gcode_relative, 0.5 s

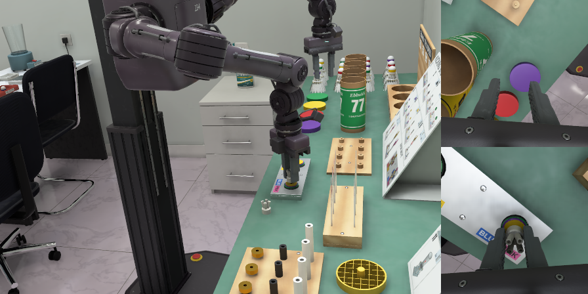R 429 -109 48, 0 0 -100, 79 -61 0, 21. L 425 308 206, 0 0 -100, -81 -59 0, 36. Camera 771 -1191 618, -41 83 -38, 91 40 -11

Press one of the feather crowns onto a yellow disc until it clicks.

T1 G91 G1 X-0.5 Y-0.4 Z-8.0 A0.0 B0.0 C0.0 S10.3
